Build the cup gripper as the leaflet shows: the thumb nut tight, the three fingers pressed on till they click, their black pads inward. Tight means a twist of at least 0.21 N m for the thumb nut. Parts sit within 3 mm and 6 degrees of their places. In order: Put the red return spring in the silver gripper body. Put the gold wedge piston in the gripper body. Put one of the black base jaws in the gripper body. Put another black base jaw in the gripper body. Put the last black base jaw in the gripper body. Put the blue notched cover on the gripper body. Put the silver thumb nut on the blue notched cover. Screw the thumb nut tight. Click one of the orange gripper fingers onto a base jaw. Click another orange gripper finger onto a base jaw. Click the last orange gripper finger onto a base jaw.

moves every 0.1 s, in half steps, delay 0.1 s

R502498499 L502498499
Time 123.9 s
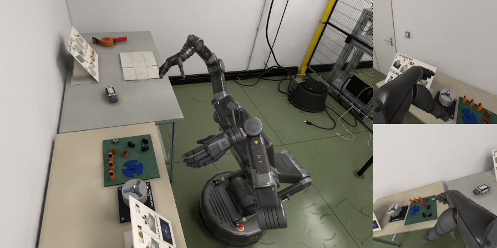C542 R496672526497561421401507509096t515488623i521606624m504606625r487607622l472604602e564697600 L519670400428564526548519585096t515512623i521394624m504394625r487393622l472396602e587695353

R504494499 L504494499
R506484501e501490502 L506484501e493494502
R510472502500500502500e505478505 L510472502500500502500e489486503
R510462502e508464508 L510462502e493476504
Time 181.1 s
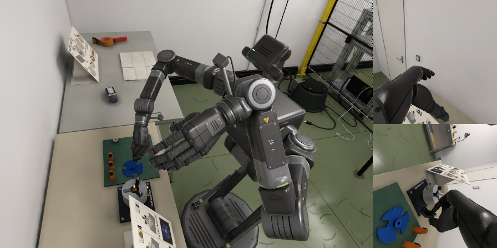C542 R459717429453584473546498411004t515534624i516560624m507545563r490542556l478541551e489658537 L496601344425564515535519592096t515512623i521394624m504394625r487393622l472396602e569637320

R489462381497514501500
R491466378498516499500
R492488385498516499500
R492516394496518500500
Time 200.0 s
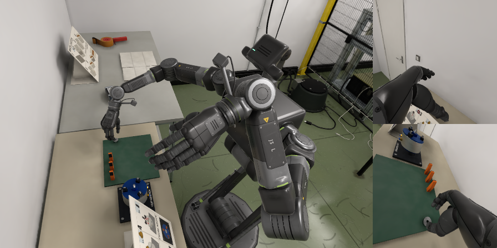C542 R425739482503600499473500404040t515519624i524574625m506574625r490540566l479539560e493671540 L495601344425564515535519592096t515512623i521394624m504394625r487393622l472396602e569637320

R501502503
hold
hold
hold
hold
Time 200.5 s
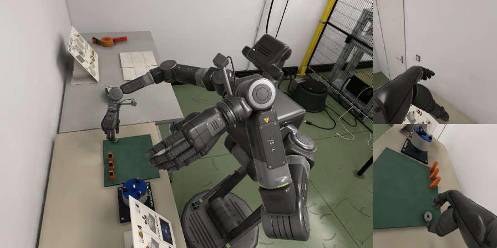C542 R424741483500600500480500402040t515519624i524574625m506574625r490540566l479539560e493672539 L495601344425564515535519592096t515512623i521394624m504394625r487393622l472396602e570637320

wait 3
R502514496502498501500
R502532496
R503540499
R502534501
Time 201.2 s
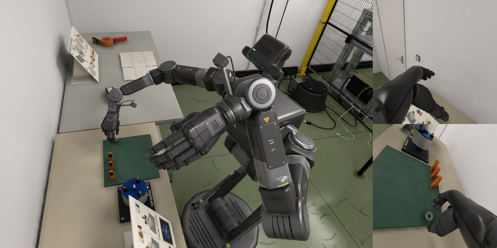C542 R424744483500600500481500402040t515519624i524574625m506574625r490540566l479539560e492674537 L496601344425564515535519592096t515512623i521394624m504394625r487393622l472396602e570637320

R503518499
R503506499
hold
hold
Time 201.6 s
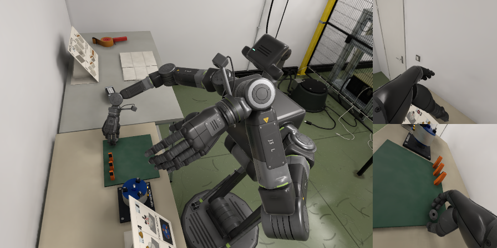C542 R424749483500600500481500402040t515519624i524574625m506574625r490540566l479539560e492676536 L495601344425564515535519592096t515512623i521394624m504394625r487393622l472396602e570637320

hold
Rt500506500i500495500m500495500
Rt500512500i500489500m500489500
Rt500503500i500499500m500499500
Rt501507498i499497499m500497499r500500498l500500498
